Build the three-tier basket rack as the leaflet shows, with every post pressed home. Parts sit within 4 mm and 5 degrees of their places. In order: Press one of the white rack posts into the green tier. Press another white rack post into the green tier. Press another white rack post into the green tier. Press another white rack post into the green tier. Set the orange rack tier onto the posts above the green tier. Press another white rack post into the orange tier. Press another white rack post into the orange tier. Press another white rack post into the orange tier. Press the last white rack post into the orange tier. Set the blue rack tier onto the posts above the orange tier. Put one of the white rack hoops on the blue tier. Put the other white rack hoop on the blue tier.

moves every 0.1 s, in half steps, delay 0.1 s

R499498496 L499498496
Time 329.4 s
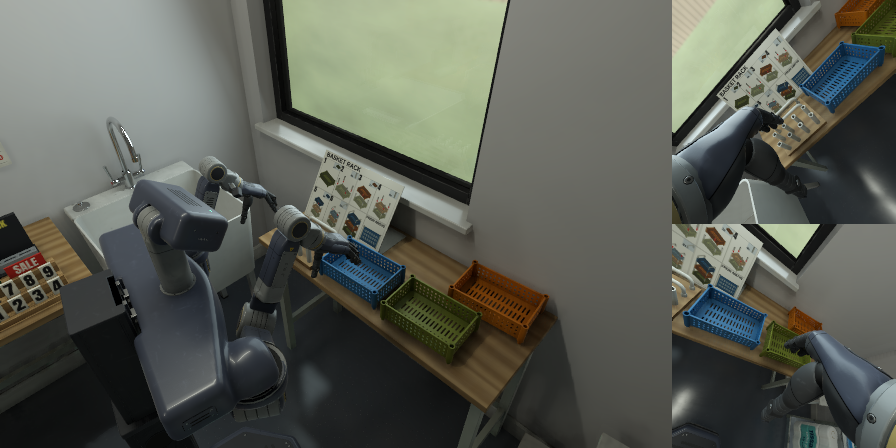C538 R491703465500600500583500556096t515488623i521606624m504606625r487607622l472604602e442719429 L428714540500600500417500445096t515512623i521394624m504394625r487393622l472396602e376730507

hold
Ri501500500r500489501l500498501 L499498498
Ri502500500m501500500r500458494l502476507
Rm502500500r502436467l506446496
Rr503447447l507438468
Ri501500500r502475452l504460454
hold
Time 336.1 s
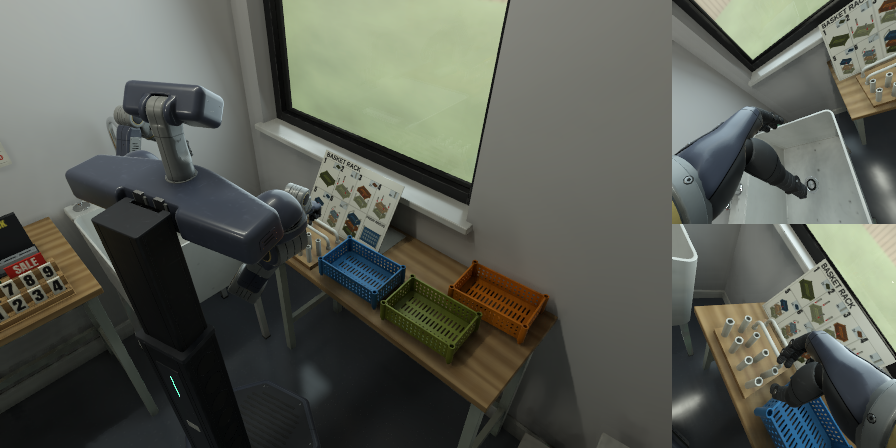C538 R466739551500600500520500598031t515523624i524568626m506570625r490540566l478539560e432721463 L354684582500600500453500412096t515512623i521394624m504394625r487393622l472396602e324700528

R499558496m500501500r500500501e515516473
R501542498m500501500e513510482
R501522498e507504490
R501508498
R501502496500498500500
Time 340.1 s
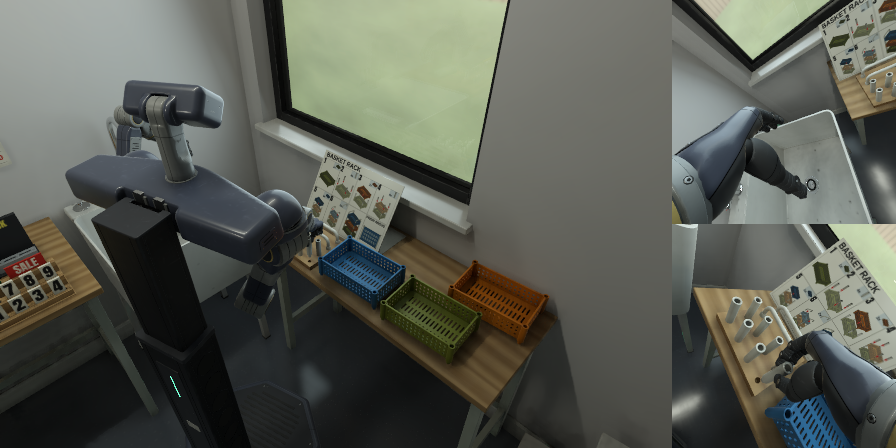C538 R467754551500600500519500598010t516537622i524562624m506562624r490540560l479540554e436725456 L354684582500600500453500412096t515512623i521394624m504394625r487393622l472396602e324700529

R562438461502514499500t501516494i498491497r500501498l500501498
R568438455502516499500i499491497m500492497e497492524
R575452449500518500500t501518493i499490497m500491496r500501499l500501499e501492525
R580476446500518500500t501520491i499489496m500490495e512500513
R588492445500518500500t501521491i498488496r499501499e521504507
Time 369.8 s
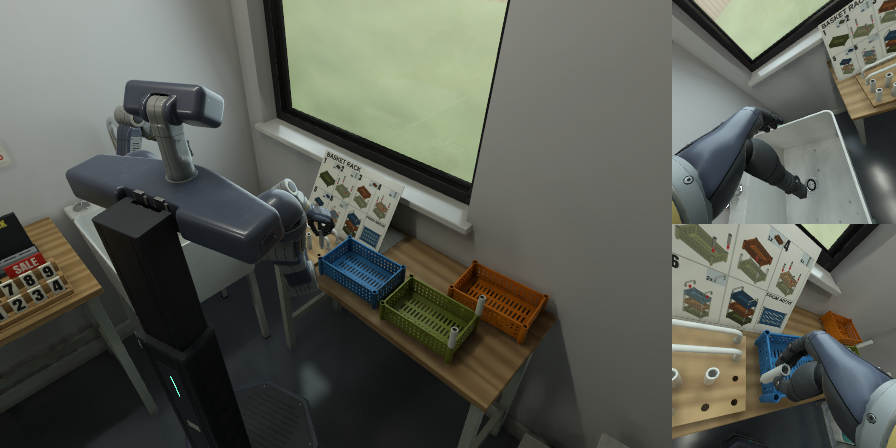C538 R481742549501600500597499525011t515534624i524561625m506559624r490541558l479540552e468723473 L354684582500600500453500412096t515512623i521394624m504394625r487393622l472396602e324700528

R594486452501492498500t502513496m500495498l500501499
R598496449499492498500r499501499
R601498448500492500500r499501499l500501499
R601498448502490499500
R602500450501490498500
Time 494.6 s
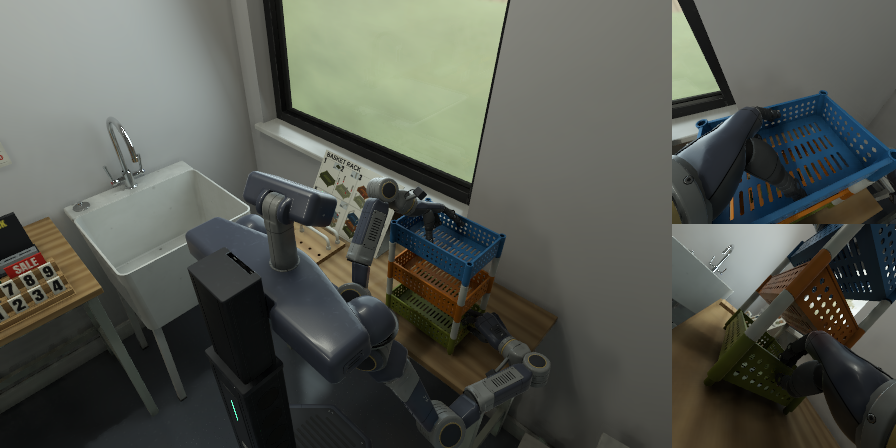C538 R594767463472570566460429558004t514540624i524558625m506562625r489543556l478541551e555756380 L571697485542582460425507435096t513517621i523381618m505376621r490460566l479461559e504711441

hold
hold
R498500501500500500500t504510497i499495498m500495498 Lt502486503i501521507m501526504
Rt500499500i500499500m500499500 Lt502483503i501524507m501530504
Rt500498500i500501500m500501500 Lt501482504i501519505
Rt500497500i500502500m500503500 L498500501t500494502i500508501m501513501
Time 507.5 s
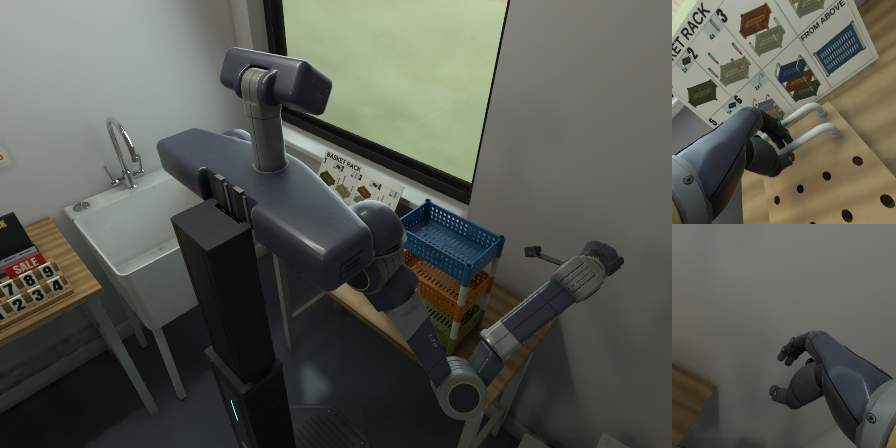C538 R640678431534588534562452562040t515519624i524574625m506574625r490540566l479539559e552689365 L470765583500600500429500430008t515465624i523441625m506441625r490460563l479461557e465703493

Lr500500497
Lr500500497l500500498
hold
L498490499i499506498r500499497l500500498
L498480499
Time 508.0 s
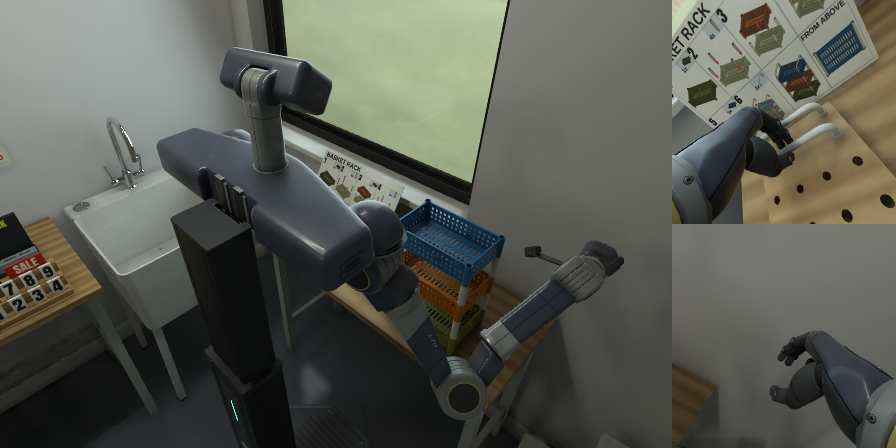C538 R640678431534588534562452562040t515519624i524574625m506574625r490540566l479539559e552689365 L470765583500600500429500430008t515465624i524442625m506441625r490460559l479460553e465703493

L498468499
L499458498r499499499l500499499
L505452490500504500500
L513450482500510500500
L527444469500520500500r500499499l500499499e509500487
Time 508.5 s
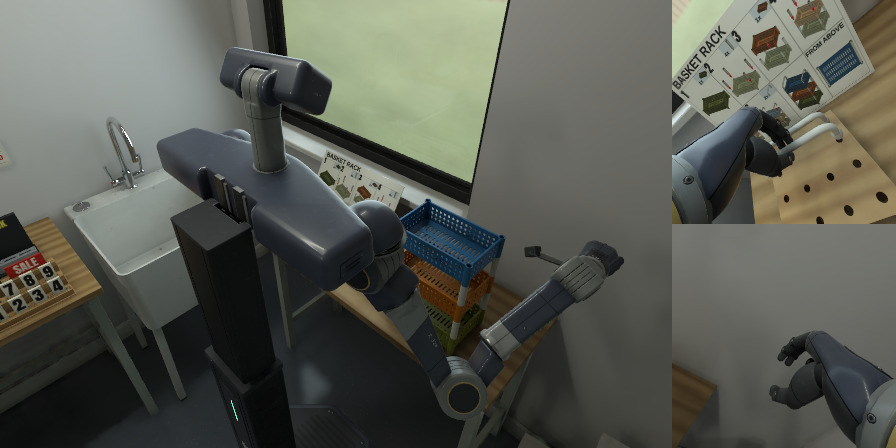C538 R640678431534588534562452562040t515519624i524574625m506574625r490540566l479539559e552689365 L470754582500600500427500431008t515465624i524441625m506441625r490459557l479459551e465703492

L542438459500528500500e511498487
L550436448500532500500
L552434443498534499500
L554428443498536499500
L555424445498538501500
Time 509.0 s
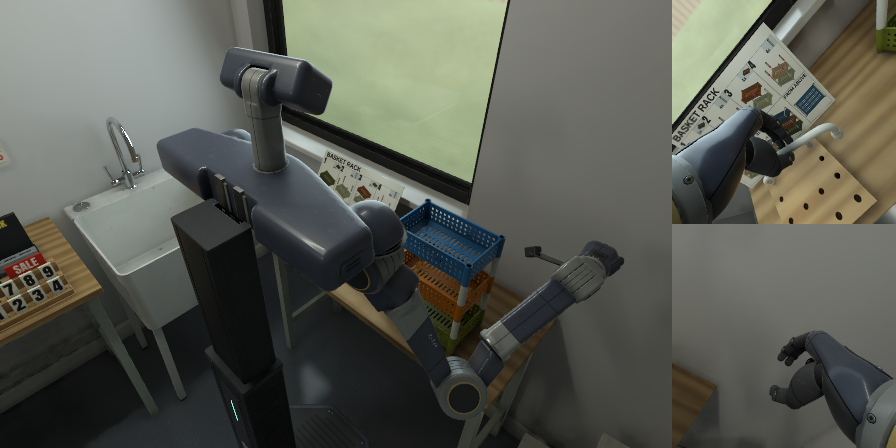C538 R640678431534588534562452562040t515519624i524574625m506574625r490540566l479539559e552689365 L482739571500600501413500451008t515465624i524441625m506441625r490458556l478458551e467704487

L556428442498536501500
L556430442498536499500e528486502
L557428444499534498500e535482506
L558424448500532500500
L557424446498530501500
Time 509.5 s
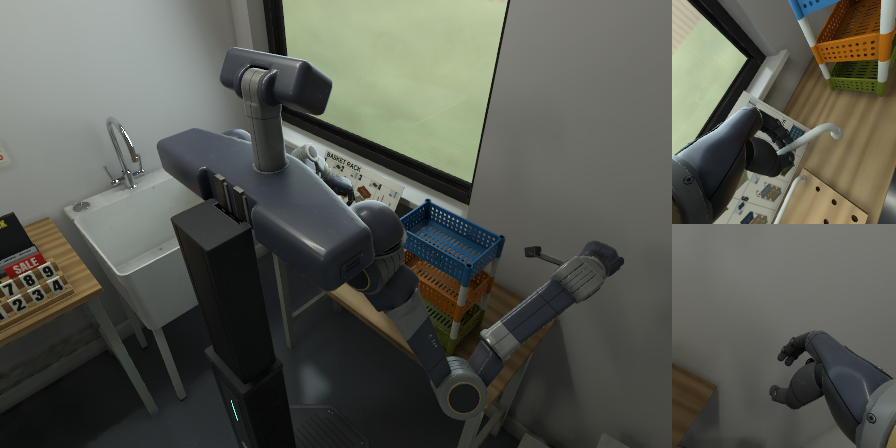C538 R640678431534588534562452562040t515519624i524574625m506574625r490540566l479539559e552689365 L498719555500600501401500483008t515465624i524441625m506441625r490458556l478458551e472702486

L551428448498528499500
L536446460499520498500
L525460478499512498500e490500522
L518470482500508500500e450518542
L515478481498508501500e446518543
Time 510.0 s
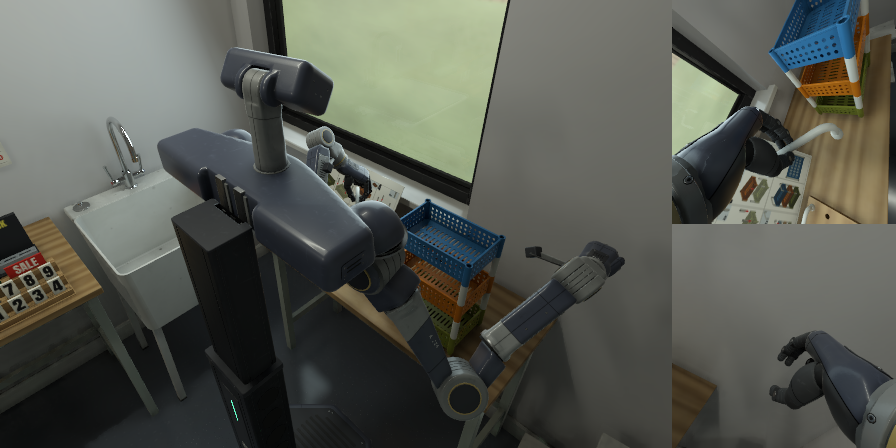C538 R641678430534588534562452562040t515519624i524574625m506574625r490540566l479539559e552689365 L512701543500600501400500506008t515465624i524442625m506441625r490458556l478458551e477698490

L515478481498510499500e463508538
L524468474499512498500e470498542
L538450460499518498500e475488557
L550438450499522498500e486474568
L555434447498526501500e504460565
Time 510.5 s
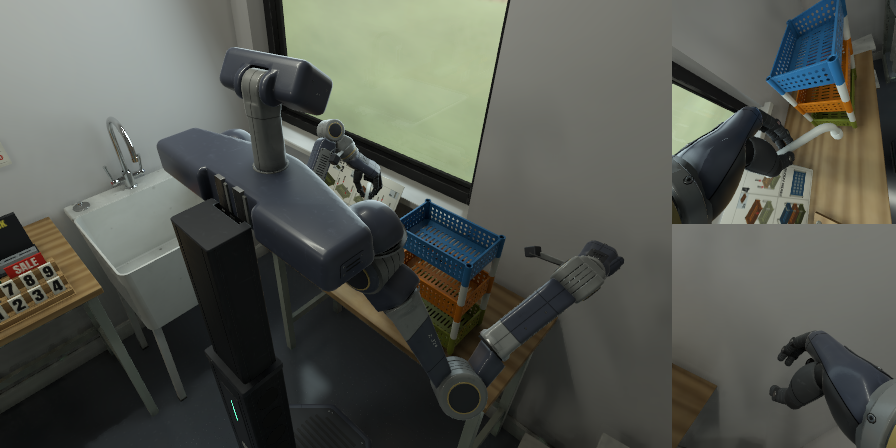C538 R640678431534588534562452562040t515519624i524574625m506574625r490540566l479539559e552689365 L520691535500600501402500519008t515465624i524442625m506441625r490458556l478458551e466699502

L557430444498526501500e525450557
L559428443499524498500e533444551
L560430441499524498500e533440549
L561438439499524498500e530436546
L564452434499522498500e528438538
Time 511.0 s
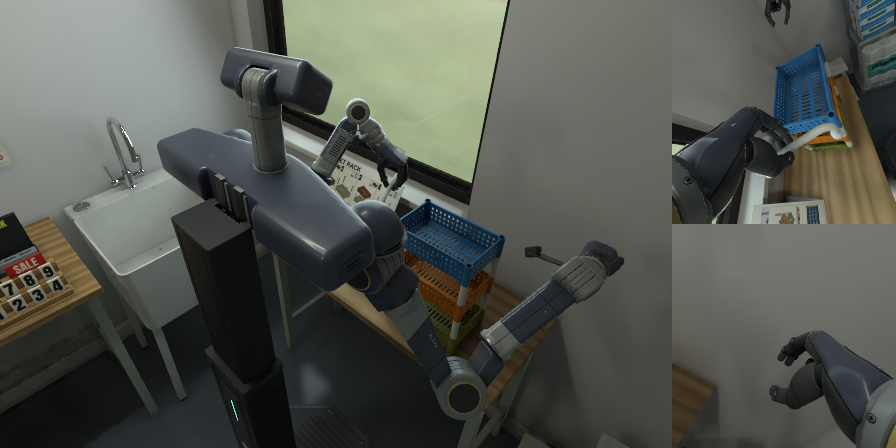C538 R641678431534588534562452562040t515519624i524574625m506574625r490540566l479539559e552689365 L535674521499600501408499539008t515465624i524442625m506441625r490458556l478458551e472685518

L569474430498520499500e529446523
L574490426497520497500e541460497
L576496424499520496500t501489497r500499500
L575498422499520498500
L576498424499516498500
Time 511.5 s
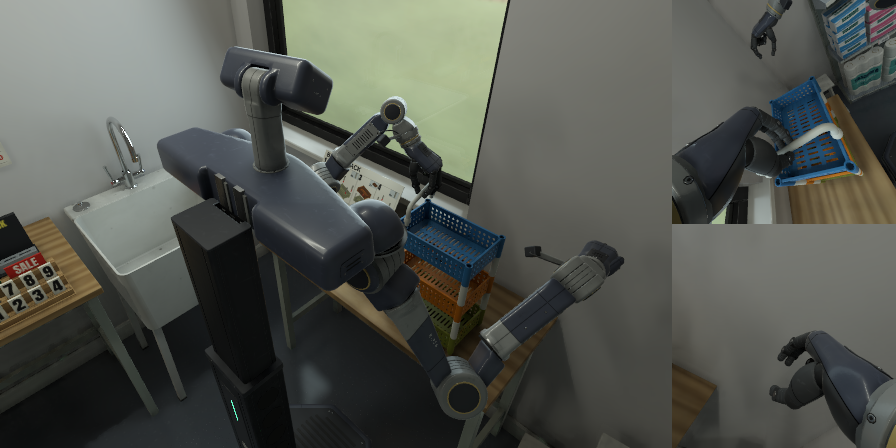C538 R641678431534588534562452562040t515519624i524574625m506574625r490540566l479539559e552689365 L557668499499600500419499558008t515465624i524442625m506442625r490457556l478458551e483671521

L576498424501514496500
L575498420501512496500
L574496418499510498500
L577498420499508498500
L575500422499508496500
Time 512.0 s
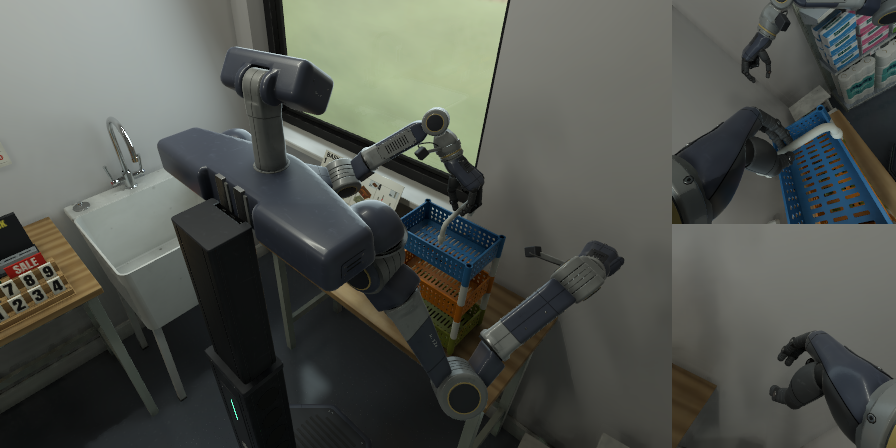C538 R641678431534588534562452562040t515519624i524574625m506574625r490540566l479539559e552689365 L579668478499600500426499567008t515465624i524442625m506442625r490457556l478458551e498661509

L565500431501506496500
L552500443501506498500
L536506458
L521510473499504496500
L507508488
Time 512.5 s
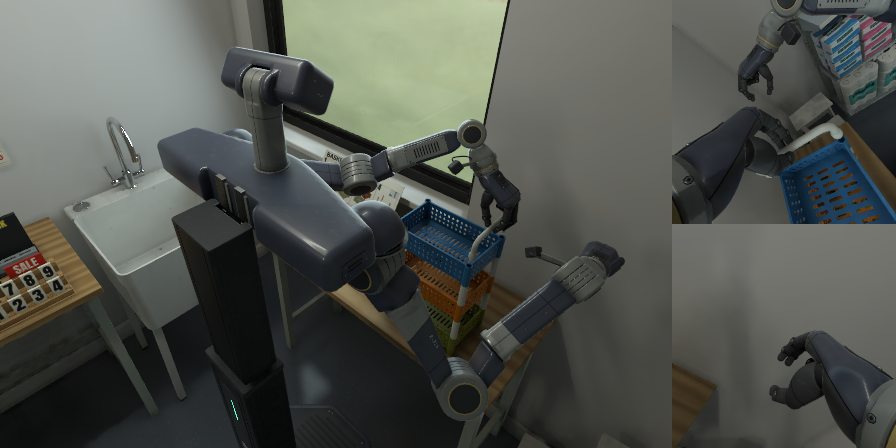C538 R641678430534588534562452562040t515519624i524574625m506574625r490540566l479539559e552689365 L594669463499600500429499571008t515465624i524442625m506442625r490457556l478458551e508649494

L499504496
hold
hold
hold
hold
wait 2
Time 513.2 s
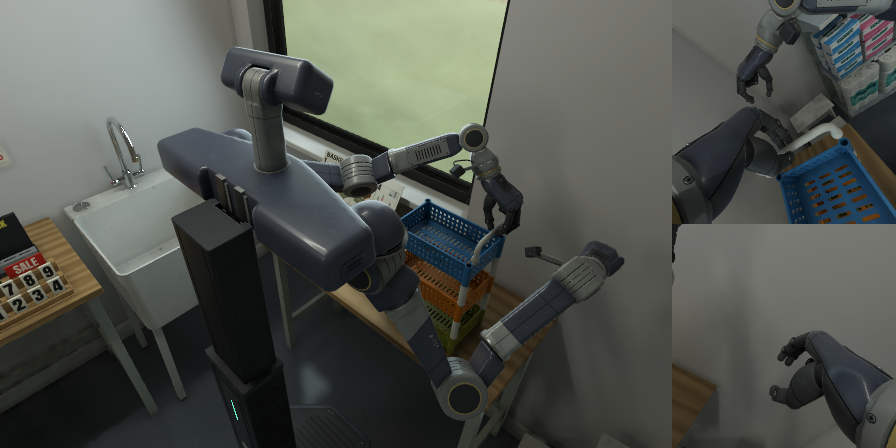C538 R641678431534588534562452562040t515519624i524574625m506574625r490540566l479539559e552689365 L595670462500600500430500571008t515465624i524442625m506442625r490457556l478458551e509649493

hold
L494498500
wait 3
L494500502
L491502505501502502500
L487504506
L487502506500502500500
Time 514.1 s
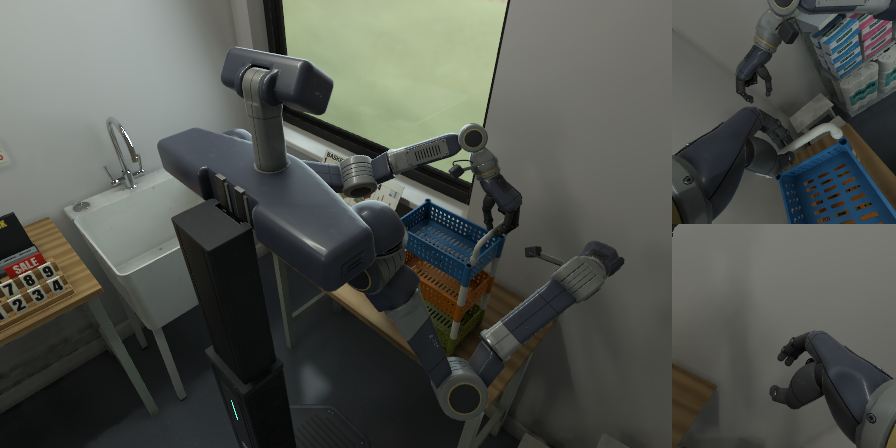C538 R641678431534588534562452562040t515519624i524574625m506574625r490540566l479539559e552689365 L595671462500600500430500572008t515465624i524442625m506442625r490457556l478458551e508650493

L489504505
L492504500
L496506499
L498506499
L498504499
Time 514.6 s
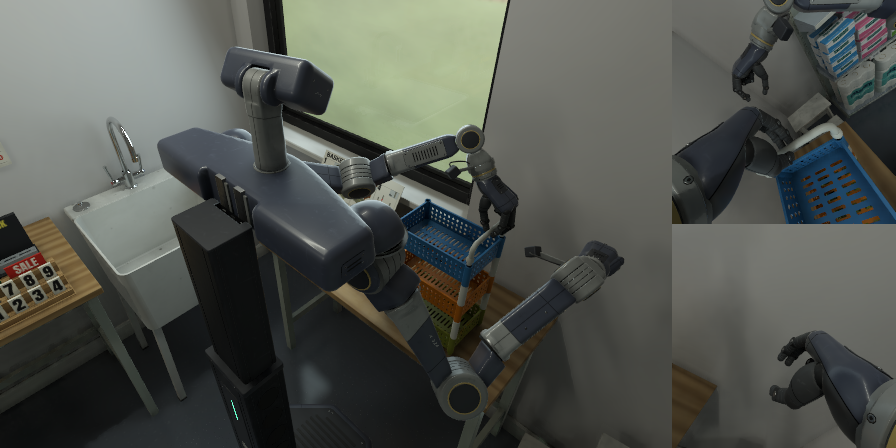C538 R640678431534588534562452562040t515519624i524574625m506574625r490540566l479539559e552689365 L593672463499600500431499572008t515465624i524442625m506442625r490457556l478458551e508652494

L496504499
hold
L496502501
L496504501
L496504501
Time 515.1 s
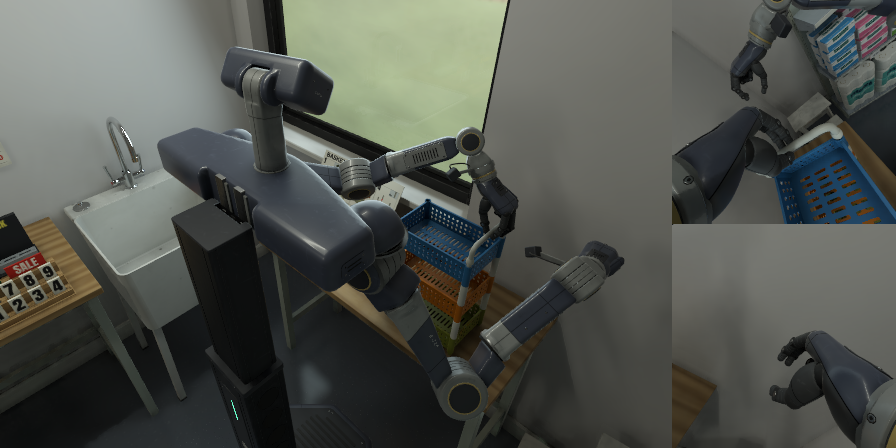C538 R641678431534588534562452562040t515519624i524574625m506574625r490540566l479539559e552689365 L593674463499600500431499572008t515465624i523442625m506442625r490457556l478458551e508653494

L496506499
L496506499
L496506501
L496508501
L496508499
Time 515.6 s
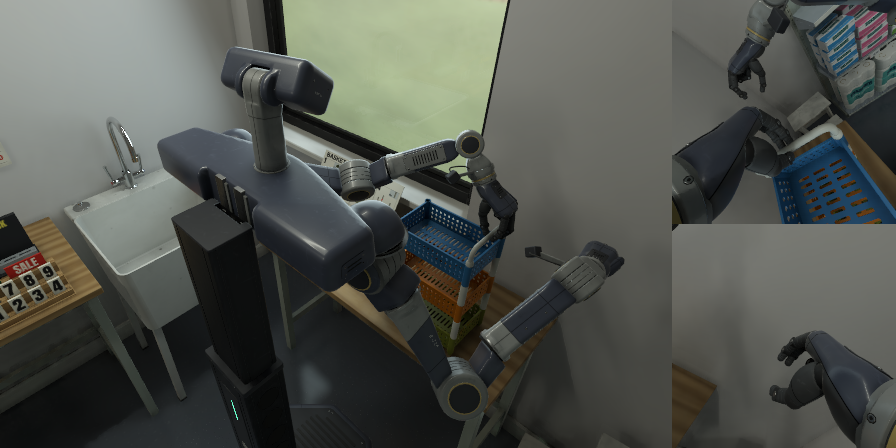C538 R641678431534588534562452562040t515519624i524574625m506574625r490540566l479539559e552689365 L593676463499600500431499572008t515465624i523442625m506442625r490457556l478458551e507654494

hold
hold
Lt500494499i499504499m500503499
Lt500499500i500501500m500501500
Lt500501500i500498500m500498500
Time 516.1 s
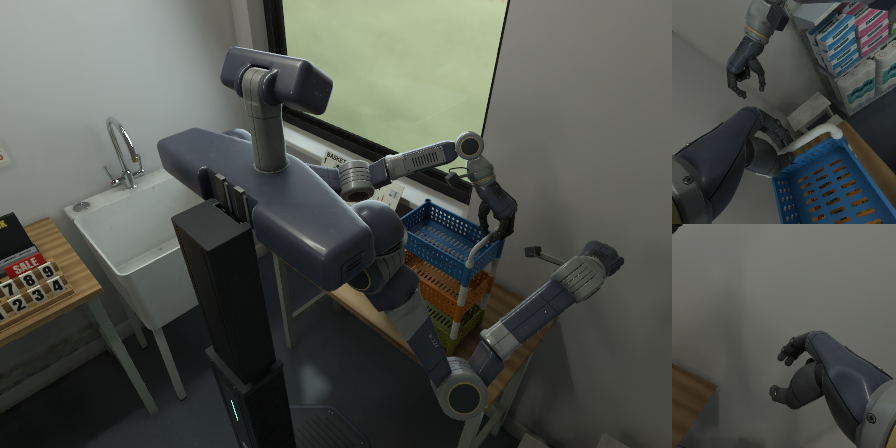C538 R640678431534588534562452562040t515519624i524574625m506574625r490540566l479539559e552689365 L593676463500600500431500572008t515465624i523442625m506442625r490457556l478458551e507654494

Lt500502500i500497500m500497500
Lt500503500i500496500m500496500
Lt500507500i500493500m500493500r500501502l500501501
Lr500503503l500502504
Lr500502506l500501503
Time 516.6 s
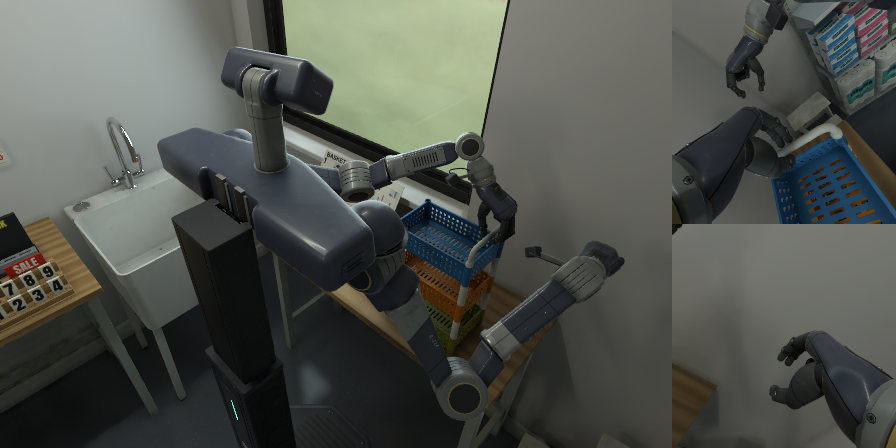C538 R641678431534588534562452562040t515519624i524574625m506574625r490540566l479539559e552689365 L593677463499600500431499572017t515469625i523437625m506437625r490457556l478458551e507654494

Lm500498500r500501504l501501506
Li500499500r500500503l500500503
L496492501r500500502l500500503
L496480501r500500502l500500502
L493466504r500500502
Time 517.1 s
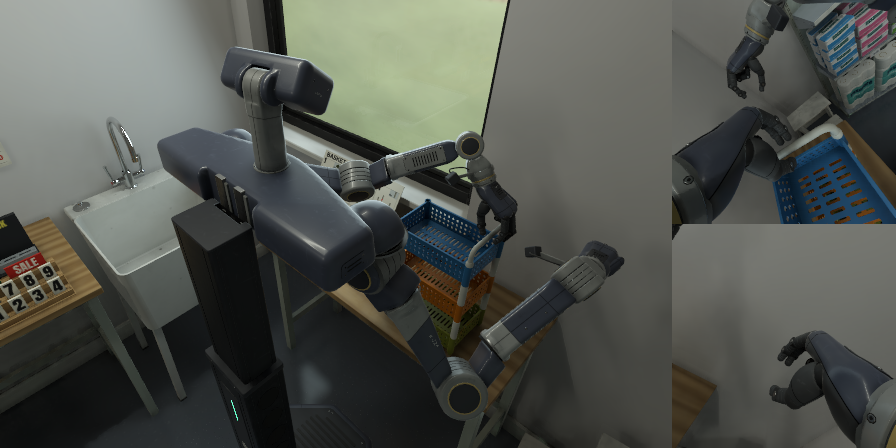C538 R641678431534588534562452562040t515519624i524574625m506574625r490540566l479539559e552689365 L593676463499600500431499572026t515474625i523433625m506433625r490460563l478460557e507654494

L485456513502496499500r500500502
L470462532502488499500r500500502l500500501
L448490557500480500500r500500502
L432512574498476501500l500501501
L427522579498474501500l501501501
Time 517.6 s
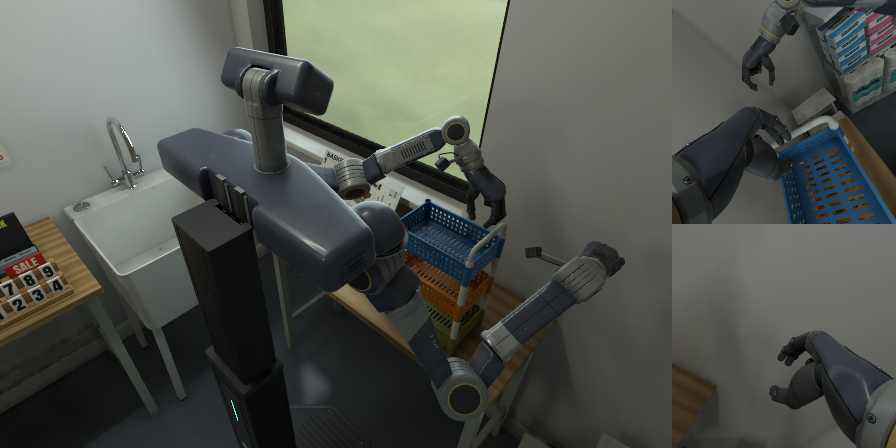C538 R641678430534588534562452562040t515519624i524574625m506574625r490540566l479539559e552689365 L586669472500600501424499564026t515474625i523433625m506433625r490460566l478460559e504656501

L427526579501472502500
R498498499 L427526577501472502500
L426524576501472502500
L426524574501472502500e437546535
L426522574500474500500
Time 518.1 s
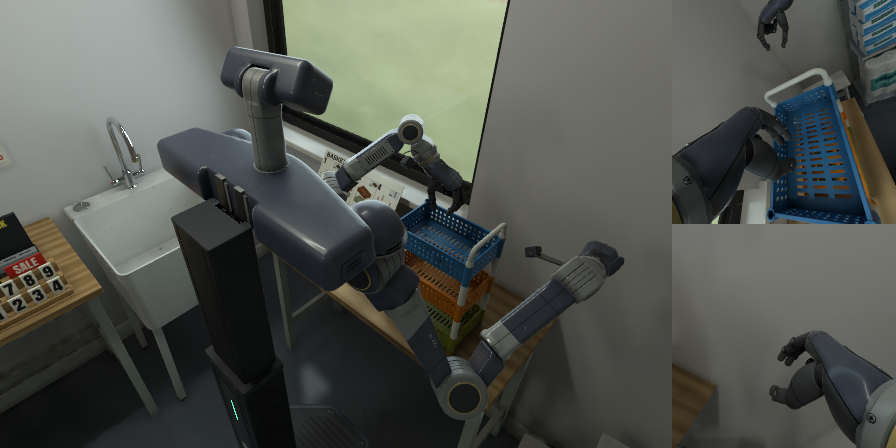C538 R641678431534588534562452562040t515519624i524574625m506574625r490540566l479539559e552689365 L566676494500600500409500542026t515474625i523433625m506433625r490460566l479461560e488674513

L426520576500474500500
L429520577501472502500
L430522576501472502500
L432532574501474502500
L435544571500476500500
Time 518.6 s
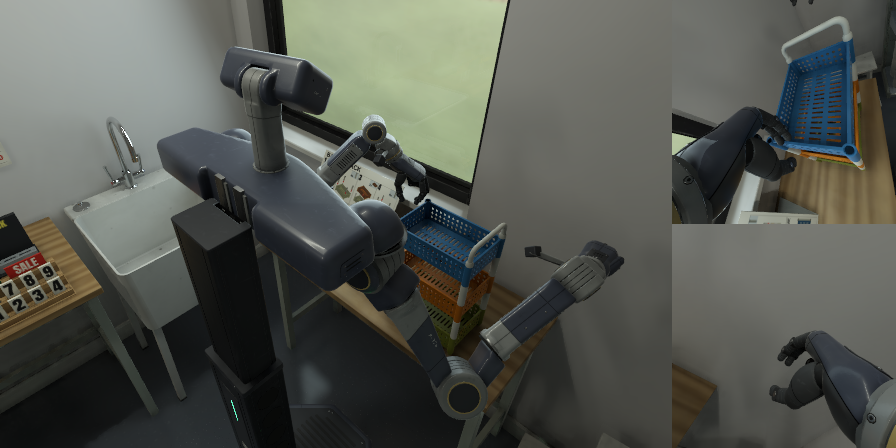C538 R641678431534588534562452562040t515519624i524574625m506574625r490540566l479539559e552689365 L548682513500600500402500519026t515474625i523433625m506433625r490460566l479461560e471686519

L438554568500478500500
L438560566500478500500
L438564566501476502500
L440564565502478501500
L442562565502478499500
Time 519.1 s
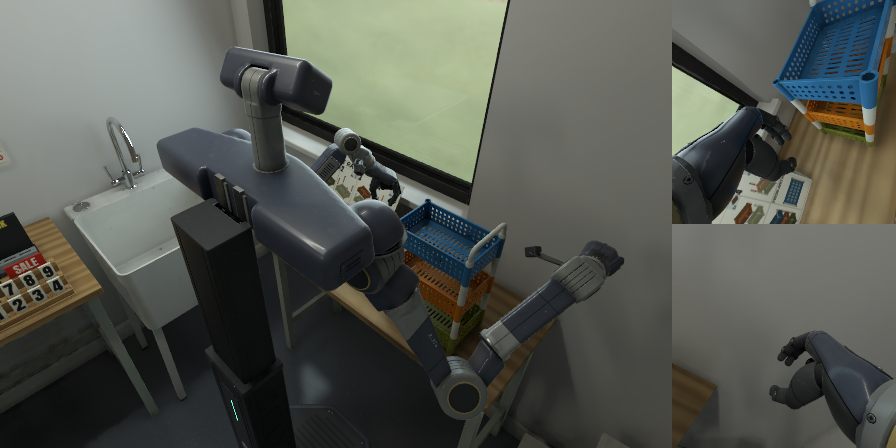C538 R640678431534588534562452562040t515519624i524574625m506574625r490540566l479539559e552689365 L530699534499600500400499494026t515474625i523433625m506433625r490460566l479461560e453698513

L441560563500478500500
L439560561500478500500
L441562563500476500500
L443562562500476500500
L443560562502478499500
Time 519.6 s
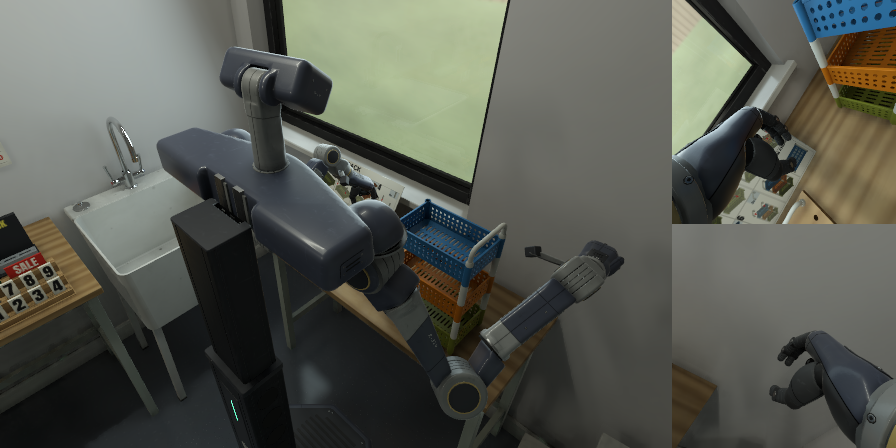C538 R640678431534588534562452562040t515519624i524574625m506574625r490540566l479539559e552689365 L514716551500600499404500472026t515474625i523433625m506433625r490460566l479461560e443705502

L443560560502478499500
L443562560501478502500
L441564561500478500500e483506490
L440564565502476499500
L440566565502476499500
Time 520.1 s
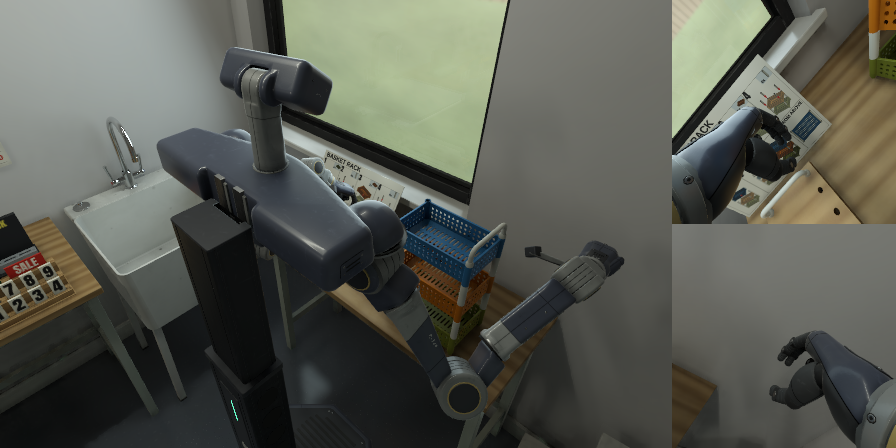C538 R641678431534588534562452562040t515519624i524574625m506574625r490540566l479539559e552689365 L499734569500600499412500453026t515474625i523433625m506433625r490460566l479461560e438707497

L439564563502478499500
L441562563500478500500
L442560565500478500500
L446560559502480499500
L456560544502482499500
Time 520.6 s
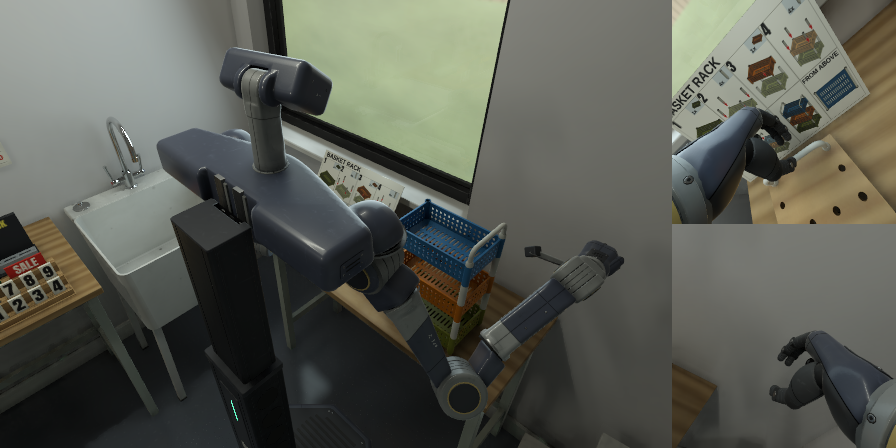C538 R640678431534588534562452562040t515519624i524574625m506574625r490540566l479539559e553689365 L483752587500600499424499435026t515474625i523433625m506433625r490460566l479461560e436707499

L472554527502488501500
L486546510
L496532501
L499516498
L501506498
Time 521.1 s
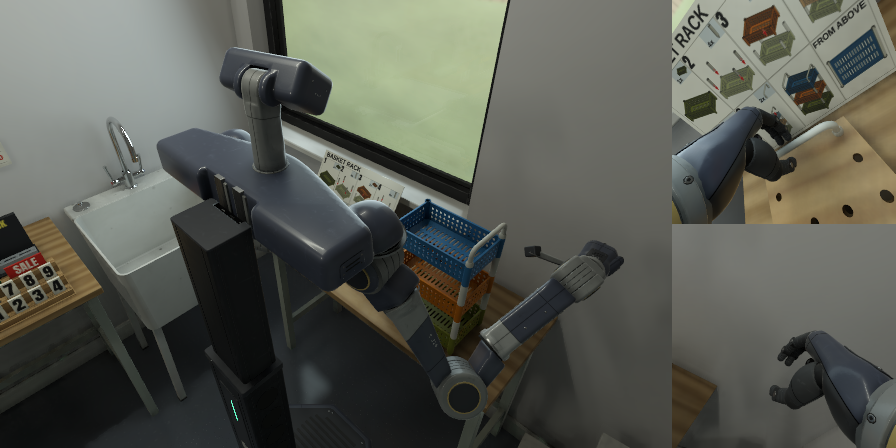C538 R640678431534588534562452562040t515519624i524574625m506574625r490540566l479539559e553689365 L477764592500600500429500430026t515474625i523433625m506433625r490460566l479461560e436706502

hold
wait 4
L500498500
hold
hold
hold
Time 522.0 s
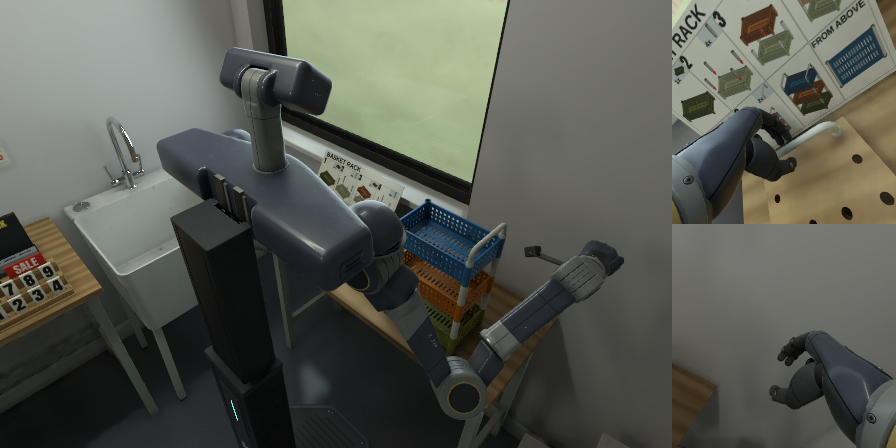C538 R640678431534588534562452562040t515519624i524574625m506574625r490540566l479539559e553689365 L478765592500600500429500430026t515474625i523433625m506433625r490460566l479461560e436706502

Lt500494500i500505500m500505500
hold
Li500505500m500505500
Lt500495500i500505500m500505500
Lt500495500i500505500m500505500
Lt500495500i500505500m500505500
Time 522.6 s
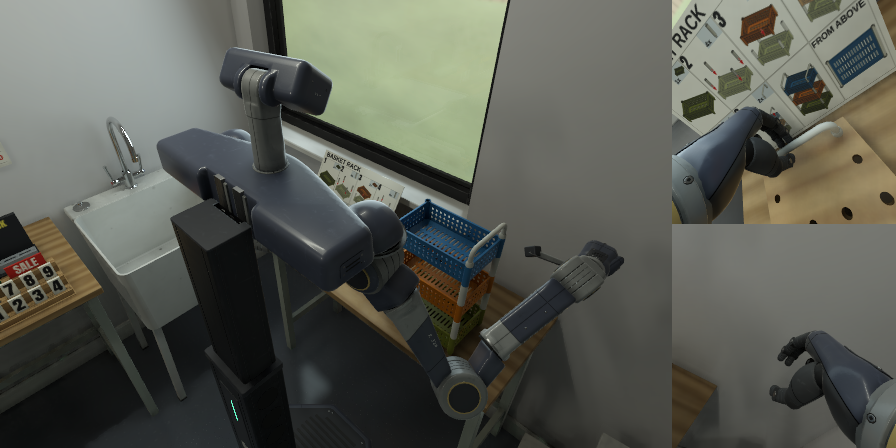C538 R640678431534588534562452562040t515519624i524574625m506574625r490540566l479539559e553689365 L478765592500600500429500430013t515467625i524439626m506439625r490460566l479461560e436706502

Lt501497499i500501499m500501499
L499500498t501492497i499503498m500503498r500500498l500500498
Lt501487495i499504498m499504497r500500497l500500497
Lm499505498l501500497
Li499506498m499506497r500500497l501500497
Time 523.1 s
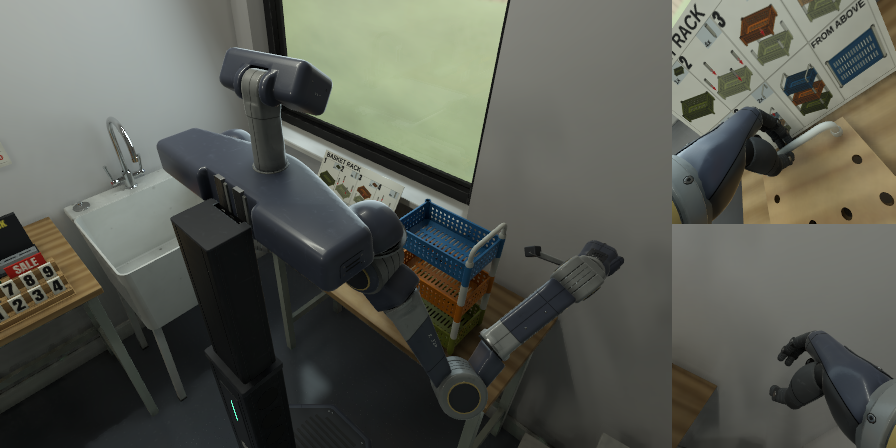C538 R640678431534588534562452562040t515519624i524574625m506574625r490540566l479539559e553689365 L478765592500600500429500430009t515464624i523440625m506440625r490460564l479461558e436706502

Li499507498m500506498r500500497
Ll500500498
Lr500500497l500500498
hold
L498494499r500499497l500499498
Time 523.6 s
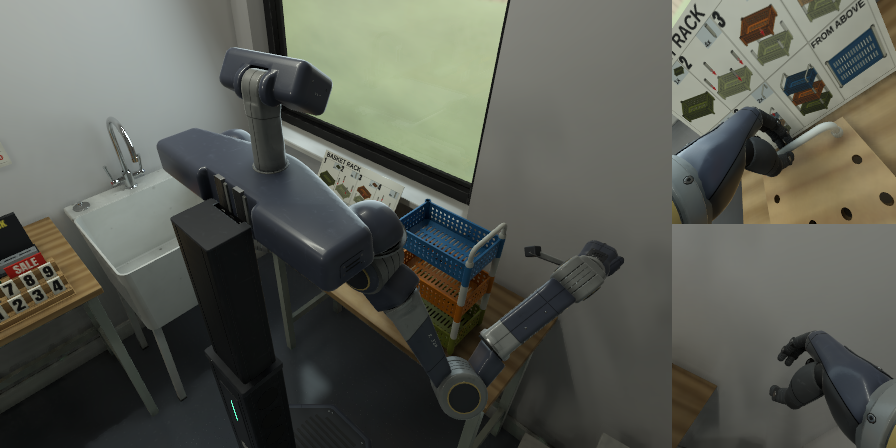C538 R640678431534588534562452562040t515519624i524574625m506574625r490540566l479539559e553689365 L478765592500600500429500430008t515464624i523441625m506441625r490460561l479461555e436706502

L498486501
L498476501
L498464501r499499498l500499498
L501456496
L507452488500504500500
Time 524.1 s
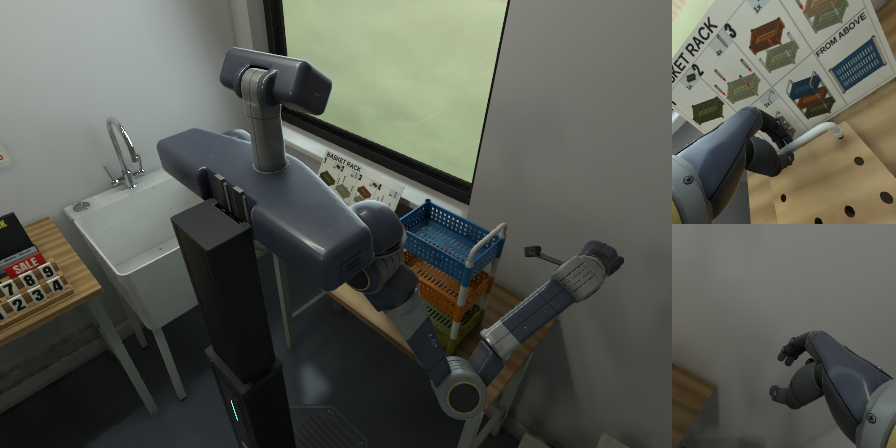C538 R640678431534588534562452562040t515519624i524574625m506574625r490540566l479539559e553689365 L478759592500600500429500430008t515464624i523441625m506441625r490459557l479459552e436706501

L519450474499514498500
L534442459498522499500r500498499l500499500
L545436447498528501500
L552432441500532500500
L555428438500534500500
